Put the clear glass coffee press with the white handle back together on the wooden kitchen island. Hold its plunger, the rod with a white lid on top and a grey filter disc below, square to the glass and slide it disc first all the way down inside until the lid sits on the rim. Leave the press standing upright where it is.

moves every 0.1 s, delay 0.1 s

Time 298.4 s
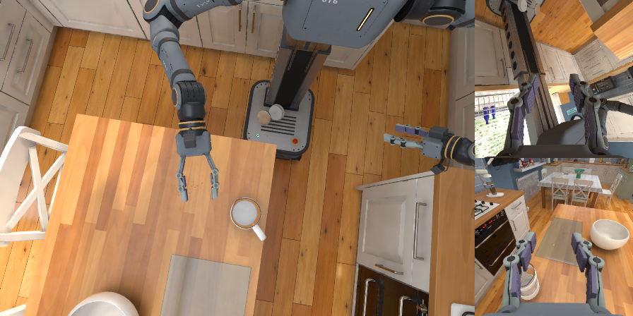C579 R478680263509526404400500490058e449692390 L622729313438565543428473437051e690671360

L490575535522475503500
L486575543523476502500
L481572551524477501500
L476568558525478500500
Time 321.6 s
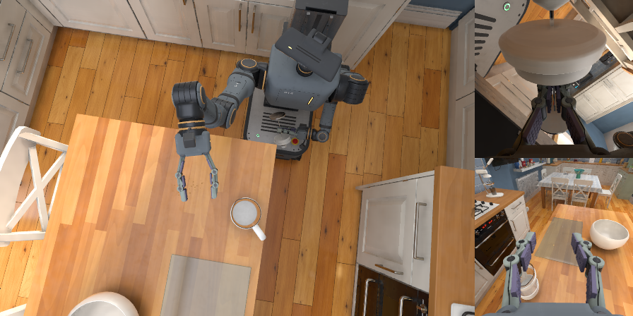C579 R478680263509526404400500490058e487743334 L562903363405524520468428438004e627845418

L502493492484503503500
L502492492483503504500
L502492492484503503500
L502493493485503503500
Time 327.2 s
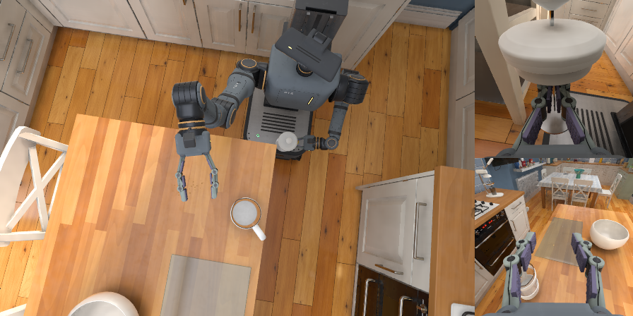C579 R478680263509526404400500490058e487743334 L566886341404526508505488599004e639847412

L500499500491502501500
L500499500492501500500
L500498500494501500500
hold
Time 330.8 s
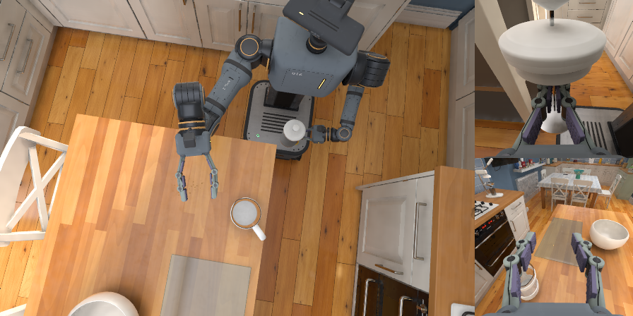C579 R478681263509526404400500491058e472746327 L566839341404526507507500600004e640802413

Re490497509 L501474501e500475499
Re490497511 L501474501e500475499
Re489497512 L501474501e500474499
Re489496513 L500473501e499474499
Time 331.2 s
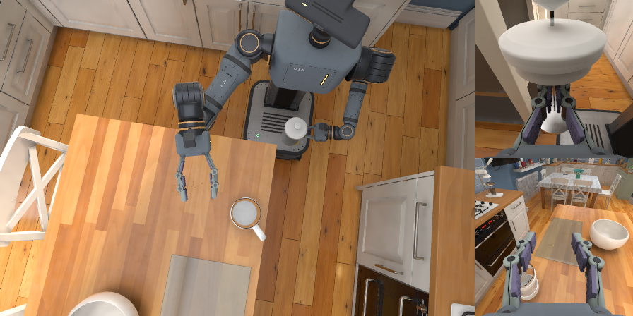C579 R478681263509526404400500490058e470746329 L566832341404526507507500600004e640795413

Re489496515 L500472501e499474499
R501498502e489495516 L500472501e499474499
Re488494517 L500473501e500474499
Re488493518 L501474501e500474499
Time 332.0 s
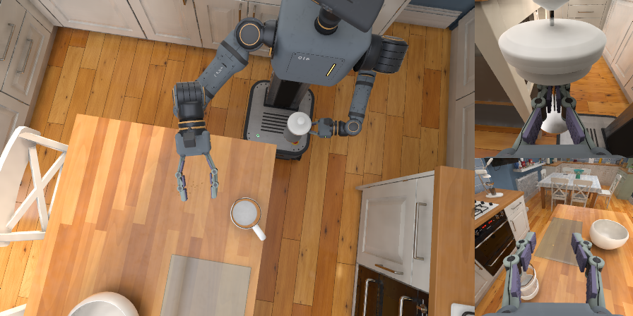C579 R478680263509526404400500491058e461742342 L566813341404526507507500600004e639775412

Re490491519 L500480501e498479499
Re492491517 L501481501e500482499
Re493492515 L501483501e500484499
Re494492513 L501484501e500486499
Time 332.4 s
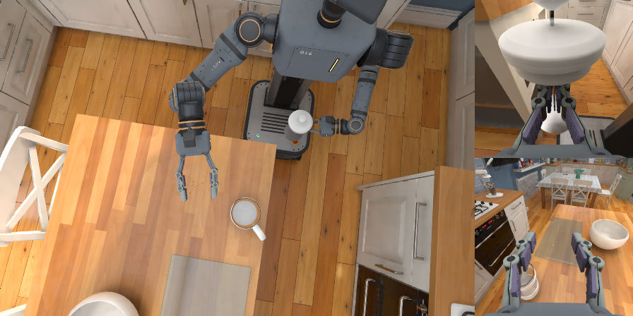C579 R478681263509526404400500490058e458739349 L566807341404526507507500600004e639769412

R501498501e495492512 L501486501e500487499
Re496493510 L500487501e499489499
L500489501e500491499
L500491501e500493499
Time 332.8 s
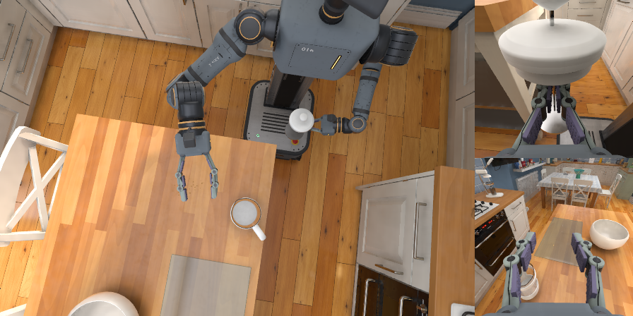C579 R478680263509526404400500490058e456737352 L566803341404526507507500600004e639765412

L501493500e500495499
R501498501 L501495500
hold
L501498501
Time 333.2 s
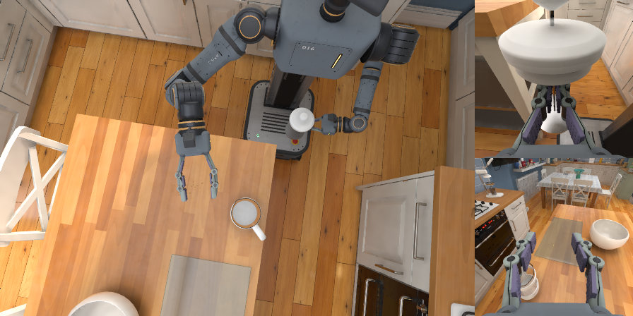C579 R478680263509526404400500490058e455736354 L566802341404526507507500600004e639763412

hold
hold
L501497499
L501496497
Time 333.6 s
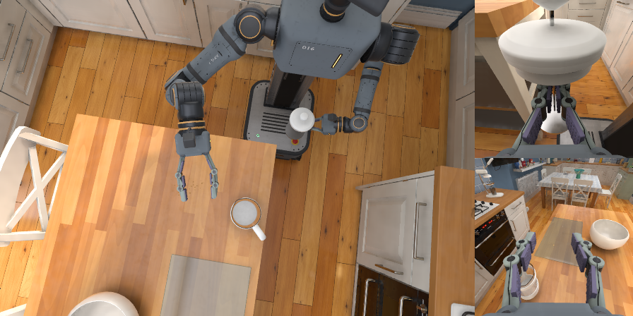C579 R478680263509526404400500490058e455736354 L566801341404526507507500600004e639763412

L501494494
L501492493
L501490490
L501488487
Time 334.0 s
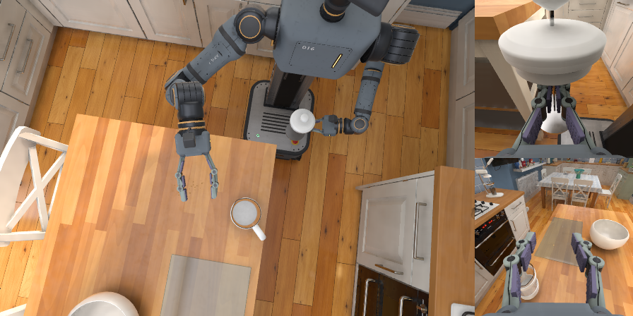C579 R478680263509526404400500490058e455736354 L566800338404526507507500600004e640764411

L501486484500501501500
L501484481
L501481479
L501479477
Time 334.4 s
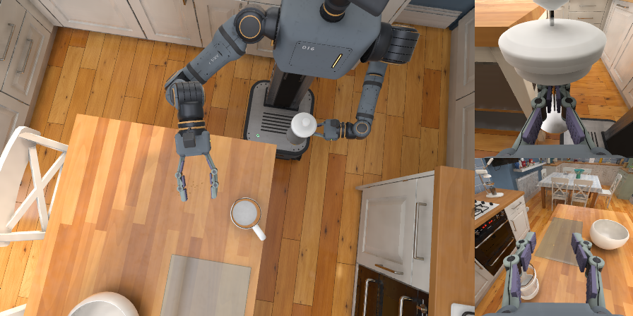C579 R478680263509526404400500490058e455736354 L566794332404525508508500600004e642766405

L501476476
L500473474
L500472472
L500471471499501500500
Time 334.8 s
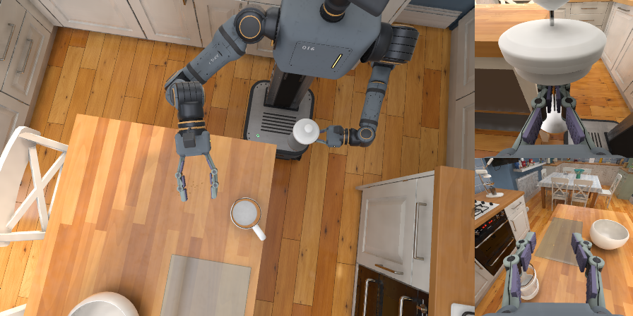C579 R478680263509526404400500490058e455736354 L566787324404526508508500600004e644768399

L500472472
L499472473
L498472474
L497471474500500501500
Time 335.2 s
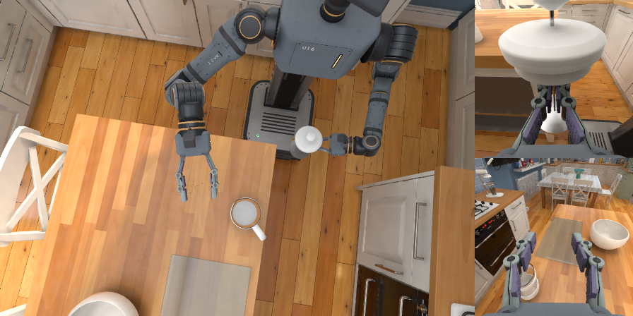C579 R478680263509526404400500490058e455735354 L566778314404526509510501600004e645771388

L496471474
L496471474
L496471474500500500500
L496471475500501500500
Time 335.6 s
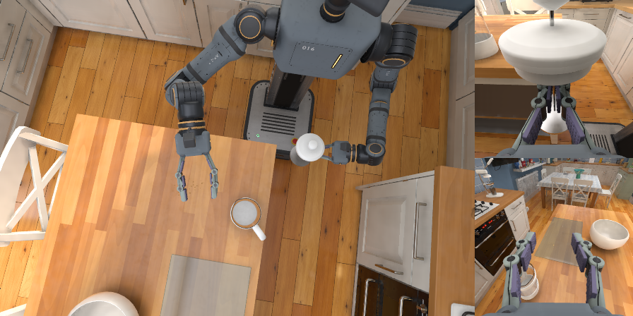C579 R478680263509526404400500490058e455735354 L564769305404526509510500600004e643773376

L495470475
L495469475
L495469475
L496469475
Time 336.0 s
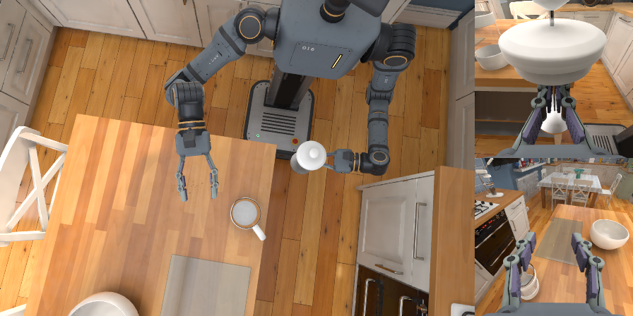C579 R478680263509526404400500490058e455735354 L563759296404526511511500599004e639774364

L496469475
L497469475
L496468476500501500500
L496468477
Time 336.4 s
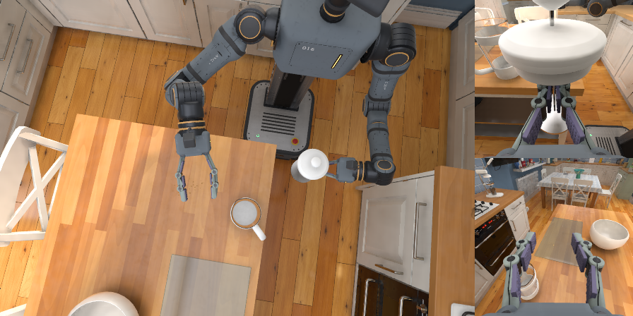C579 R478680263509526404400500490058e455735354 L561749287404526511511500599004e634773352

L495468477
L495468477
L495469477
L495470477499500501500
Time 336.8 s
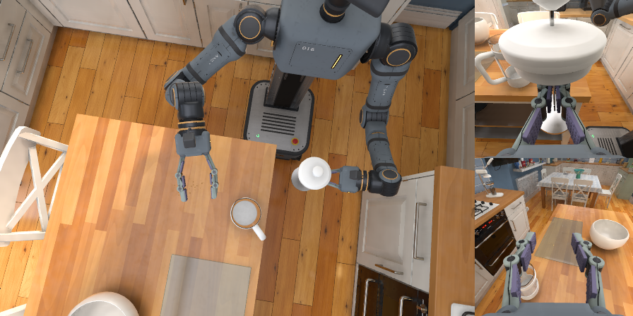C579 R478680263509526404400500490058e455735354 L559738279404526512512500599004e629769340

L495469478
L493467478
L490465478500500500500
L488465479
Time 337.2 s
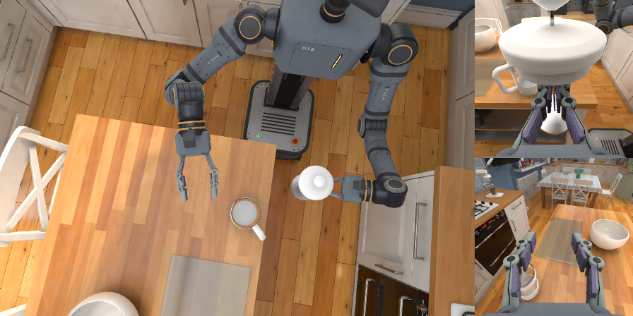C579 R478680263509526404400500490058e455735354 L557728270404525512513500599004e624763329

L486466481
L485469482500500500500
L486473484
L487478486
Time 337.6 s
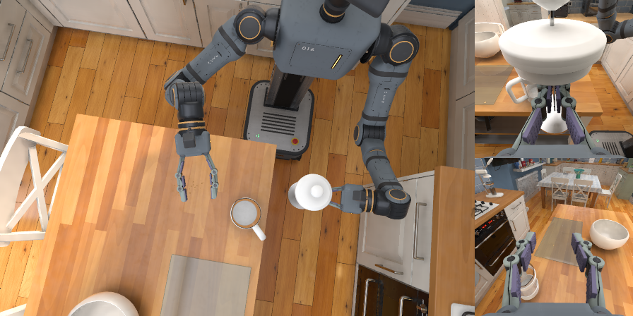C579 R478680263509526404400500490058e455735354 L551716263404526514514500599004e616753317

L488483488
L489488490
L491491492
L494493494
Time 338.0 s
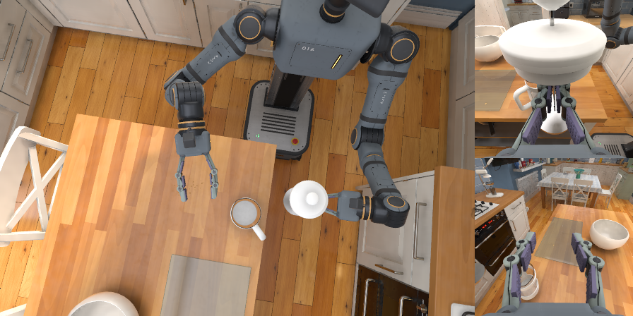C579 R478680263509526404400500490058e455735354 L548712259404526514514500599004e612748314

L496495496
L497496497
hold
hold
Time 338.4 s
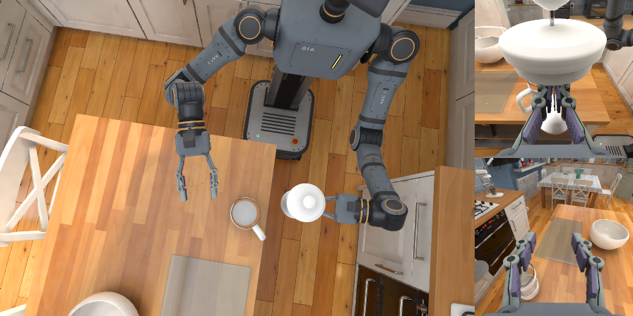C579 R478680263509526404400500490058e455735354 L546711257404526513514500599004e610746313

hold
L501499501500501500500
hold
hold
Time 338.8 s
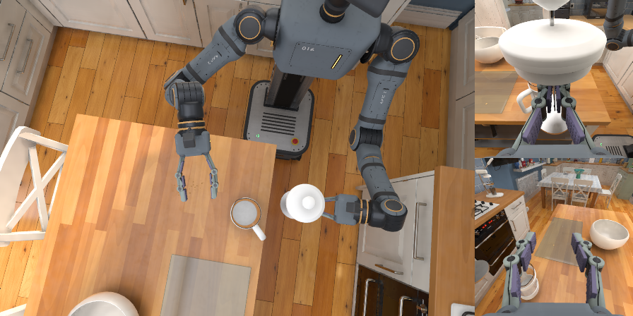C579 R478680263509526404400500490058e455735355 L545711257404526514514500599004e610746313

hold
L500499501
L499498500
L498498499
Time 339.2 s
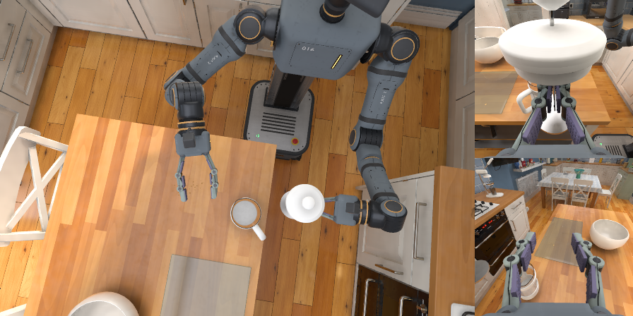C579 R478680263509526404400500490058e455735355 L545711257404526514515500599004e610746312

L496498498
L494498497
L492498497
L489498496
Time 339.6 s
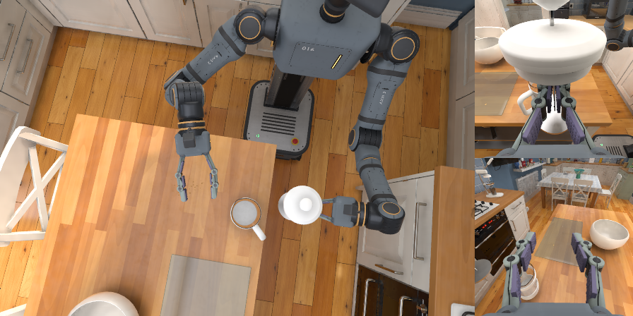C579 R478680263509526404400500490058e455735354 L543710255404526514515500599004e608744312

L487498495
L484497494
L481497494
L479498494
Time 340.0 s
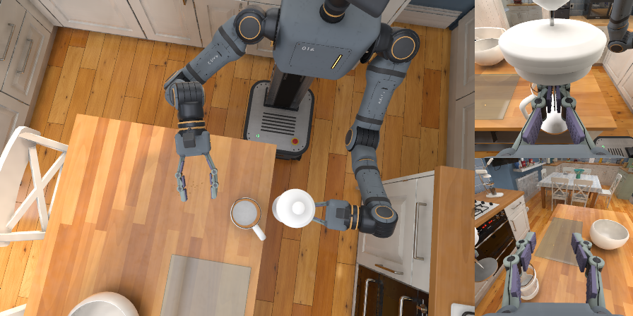C579 R478680263509526404400500490058e455735354 L538710253404526514515500599004e605742311

L478499495
L478498496499500501500
L478498497
L479498498
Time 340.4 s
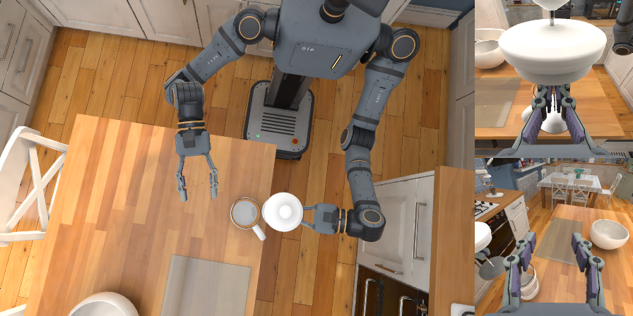C579 R478680263509526404400500490058e455735354 L530710251404525515515500599004e600739310

L480498498500500500500
L481500499
L480501499
L480502500500500500500
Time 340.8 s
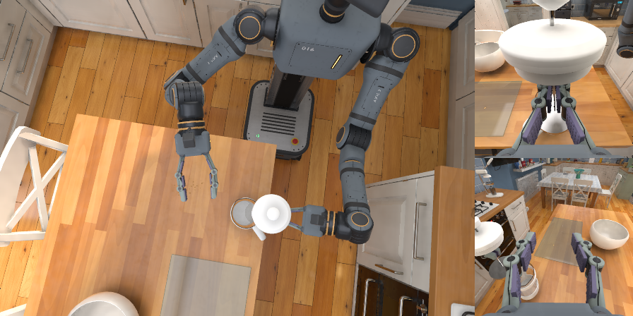C579 R478680263509526404400500490058e455735354 L523710250404525515516500599004e596736310

L480503500
L482504500
L484503501
L486503502
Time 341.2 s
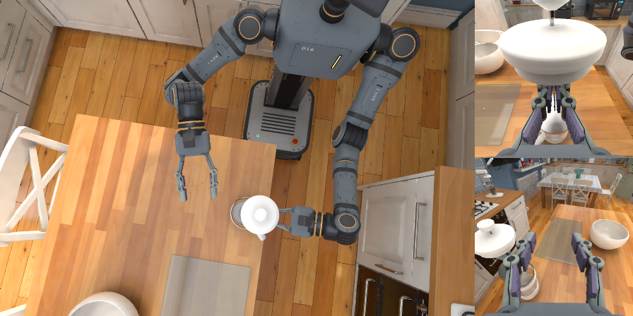C579 R478680263509526404400500490058e455735354 L515712249405526515516500599004e591733311

L488502503
L489502503
L491502502500501500500
L493502502
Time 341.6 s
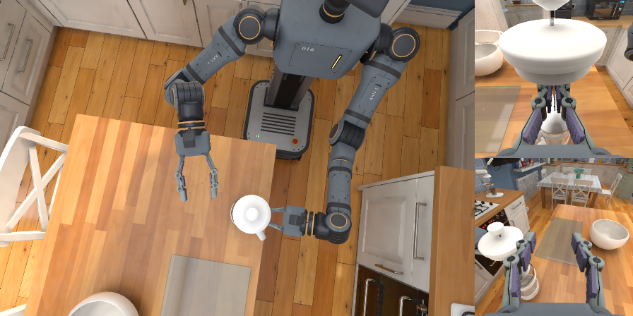C579 R478680263509526404400500490058e455735354 L510713250405526515516500599004e589732311

L496501502
hold
hold
hold
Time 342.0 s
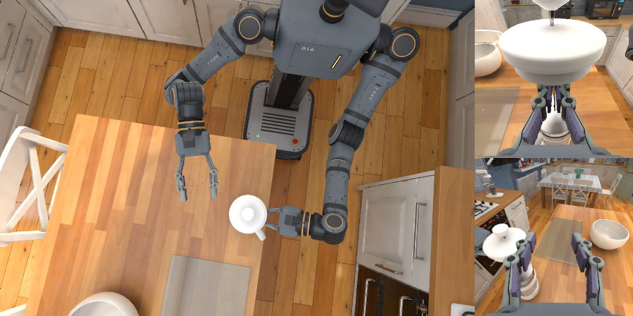C579 R478680263509526404400500490058e455735354 L509714250405526516517500599004e588732311

hold
hold
hold
L502498502
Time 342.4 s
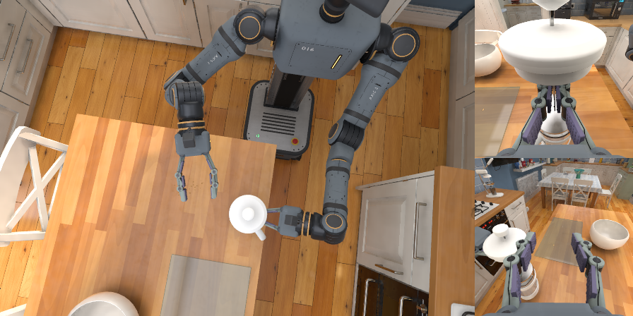C579 R478680263509526404400500490058e455735354 L509714250405526516517500599004e588732311

hold
hold
hold
L501499502
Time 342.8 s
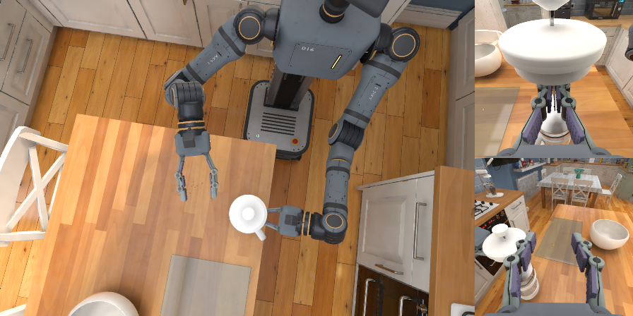C579 R478680263509526404400500490058e455735354 L509714250405526516517500599004e588732311

L501500502
L502502502
L502503502
L502503502
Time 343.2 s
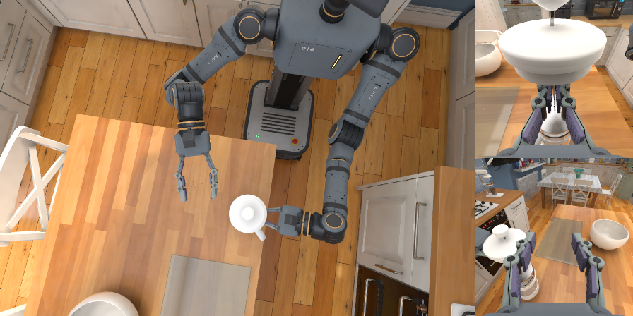C579 R478680263509526404400500490058e455735354 L509714250405526516517500599004e588732312

L502502502
L501501502
L501501502
L501501501
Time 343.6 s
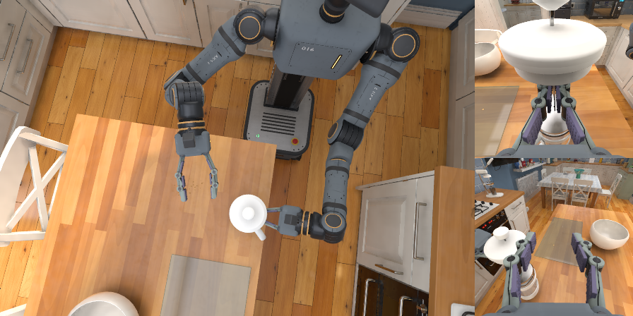C579 R478680263509526404400500490058e455735354 L509716250405526516517500599004e588733312

L502502501
hold
L502502501
L502501502
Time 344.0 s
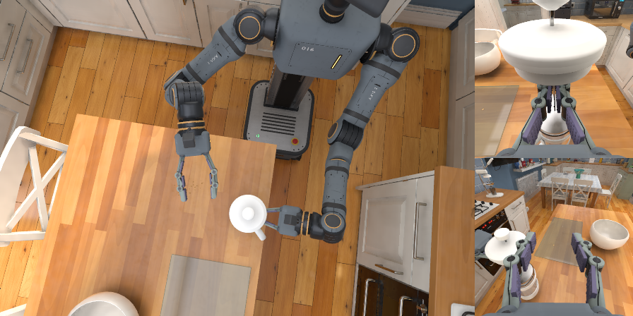C579 R478680263509526404400500490058e455735354 L509717250405526516517500599004e588733312

L502502502
L502501502
L501501502
L501501502
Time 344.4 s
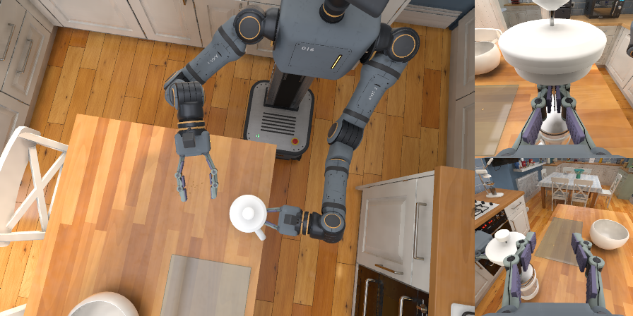C579 R478680263509526404400500490058e455735354 L509718250405526516517500599004e588734312

L501502502
L502502502
L502502502
L502502502
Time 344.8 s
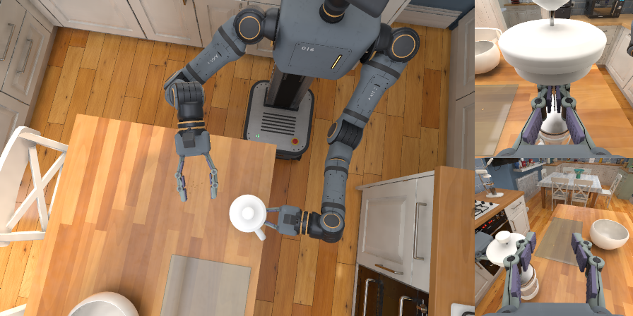C579 R478680263509526404400500490058e455735354 L509719250405526516517500599004e588735313

L501503501
L501503501
L501504501
L502504502
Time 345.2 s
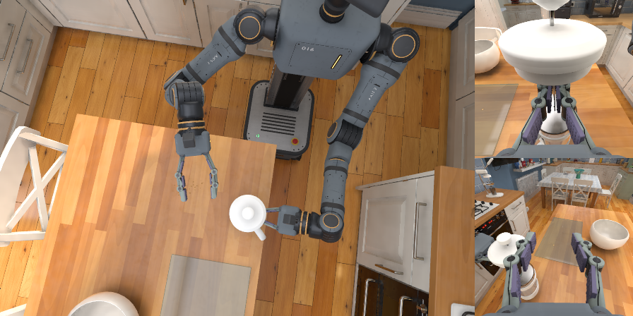C579 R478680263509526404400500490058e455735354 L509720250405526516517500599004e588735313

L502504502
L502504502
L502504501
L501505501
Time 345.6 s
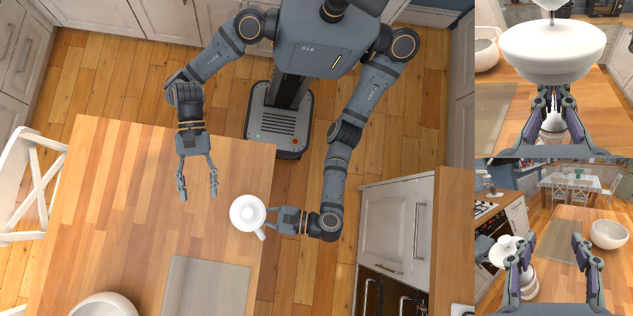C579 R478680263509526404400500490058e455735354 L509722250405526516517500599004e588736314

L501505501
L501505501
L501504501
L501504501
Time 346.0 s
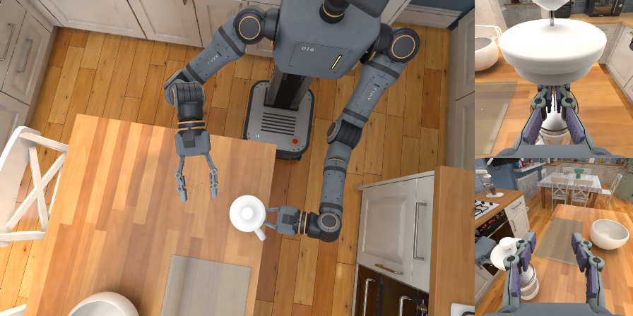C579 R478680263509526404400500490058e455735354 L509724250405526516517500599004e588737314

L502504502
L502505502
L502504502
L502504501
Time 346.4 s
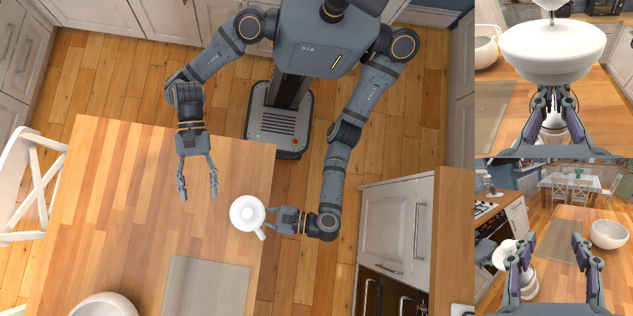C579 R478680263509526404400500490058e455735354 L509726250405526516517500599004e589738314

L502504501
L502505501
L502505502
L501505502
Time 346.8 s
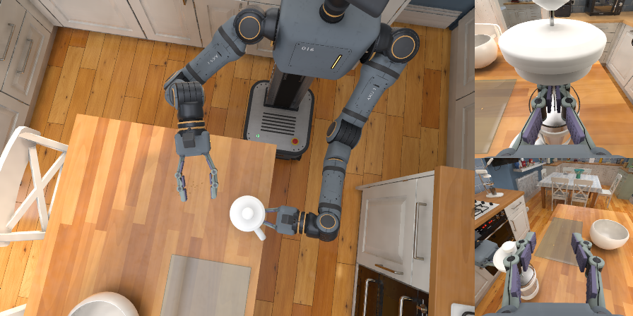C579 R478680263509526404400500490058e455735354 L509728250405526516517500599004e589738315

L501505502
L501503502
hold
L502499501
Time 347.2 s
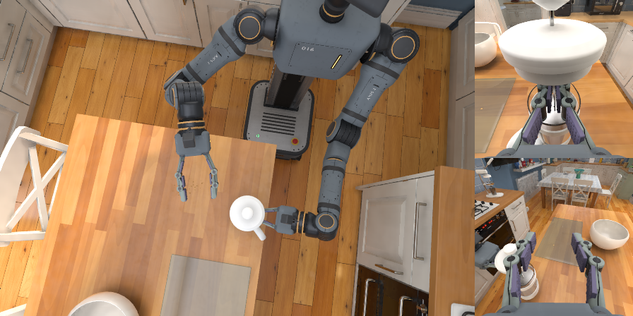C579 R478680263509526404400500490058e455735354 L509730250405526516517500599004e589739315

L502499501
hold
hold
R503499502500500500495
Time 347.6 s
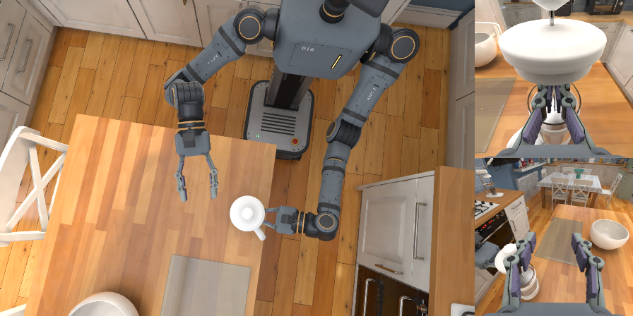C579 R478680263509526404400500490058e455735354 L509730250405526516517500599004e589739315

R504499502
R506499502
R508499501
R510499501
